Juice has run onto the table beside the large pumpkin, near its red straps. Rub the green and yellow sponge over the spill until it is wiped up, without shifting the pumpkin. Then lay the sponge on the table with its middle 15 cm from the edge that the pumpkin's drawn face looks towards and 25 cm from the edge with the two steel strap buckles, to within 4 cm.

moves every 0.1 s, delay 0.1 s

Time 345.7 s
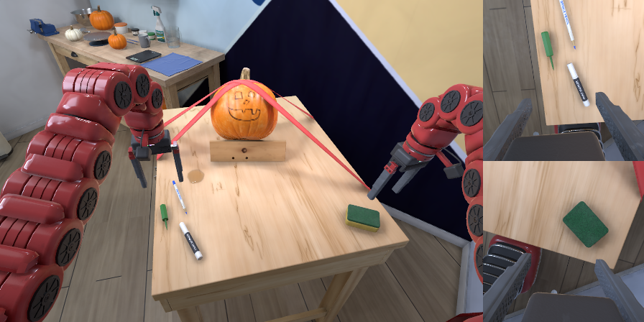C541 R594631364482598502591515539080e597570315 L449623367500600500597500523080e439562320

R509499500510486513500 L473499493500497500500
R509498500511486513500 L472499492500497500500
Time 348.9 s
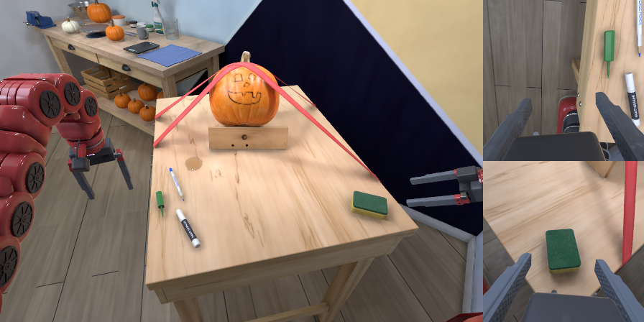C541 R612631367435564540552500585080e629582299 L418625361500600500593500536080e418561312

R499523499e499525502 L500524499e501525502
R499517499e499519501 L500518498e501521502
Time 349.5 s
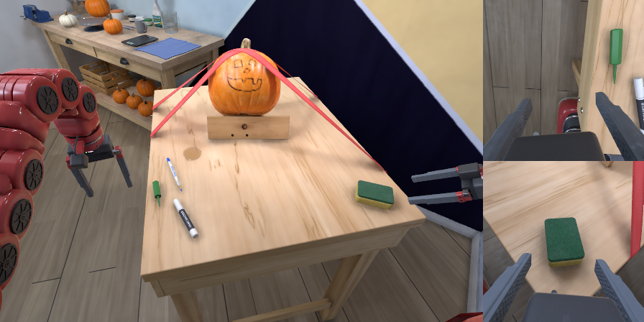C541 R612629367434564540552500585080e629581299 L418623361500600500593500536080e418561312

R499499499
hold
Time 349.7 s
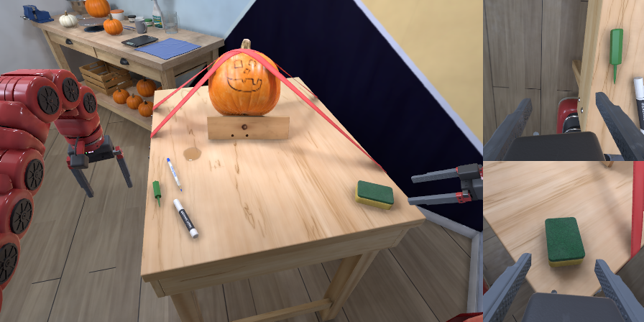C541 R612629367434564540552500585080e629581299 L418623361500600500593500536080e418561312

R498499500
R492504503e496497503 Le501500500
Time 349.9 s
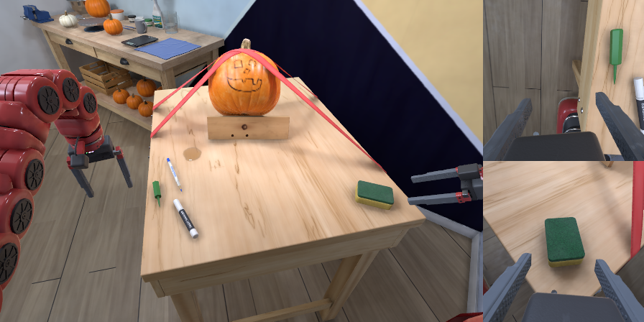C541 R612629367434564540552500585080e629581299 L418623361500600500593500536080e418561312

R485511508e493500506
R477520513e489506508
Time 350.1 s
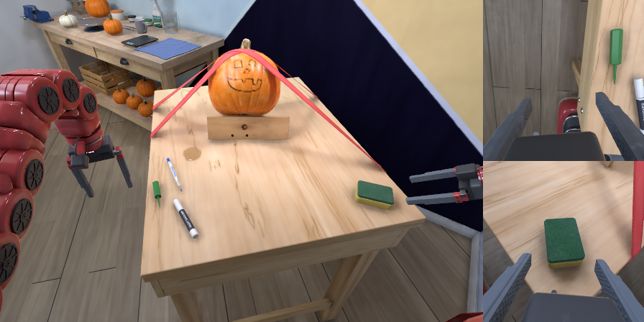C541 R611630368434564540552500585080e628581299 L418623361500600500593500536080e418561312

R471525516
R471527517
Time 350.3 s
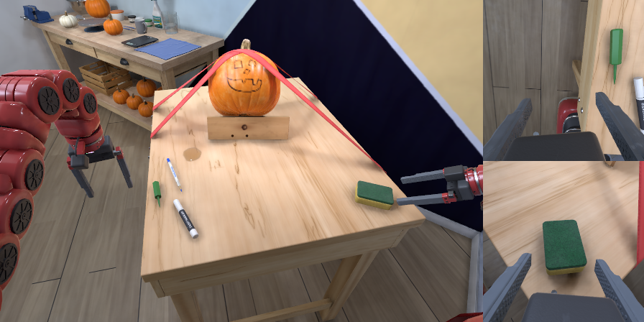C541 R607634370434564540552500585080e627581301 L418623361500600500593500536080e418561312

R473523515
R478519512501501499500
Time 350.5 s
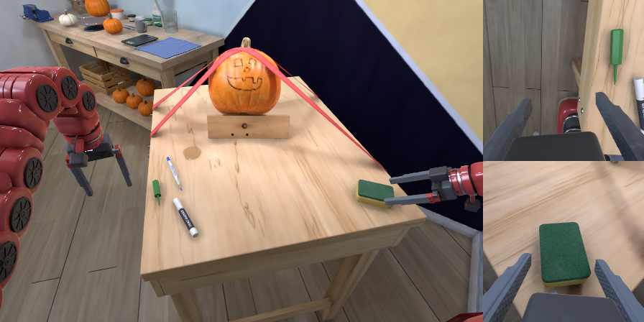C541 R601638373434564539551501586080e624584303 L418622361500600500593500536080e418560312

R484514508
R489508504
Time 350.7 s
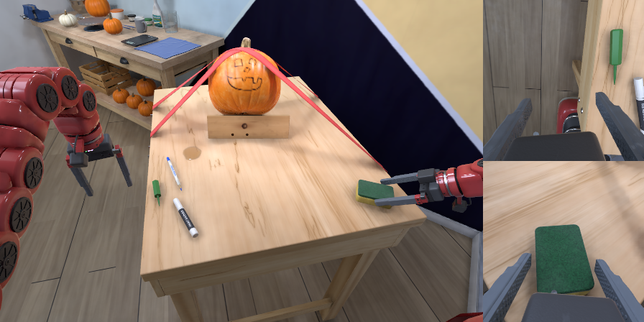C541 R598642376434564540552500586080e622587305 L418622361500600500593500536080e418560312

hold
hold
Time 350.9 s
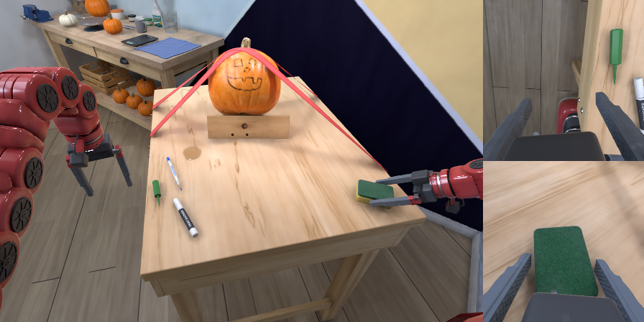C541 R596643377435564540552500585080e620588305 L418622361500600500593500536080e418560312

R499499499500500500460
R499499499500500500460
